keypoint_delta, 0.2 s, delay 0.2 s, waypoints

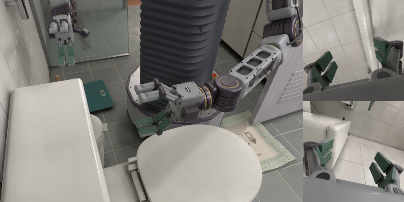R -256 399 661, 22 1 -97, 0 -100 -1, 101. L -12 409 406, -94 0 -33, 0 100 0, 100. Camera 737, 2 68 74, 100 -4 0

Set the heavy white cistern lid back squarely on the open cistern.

done
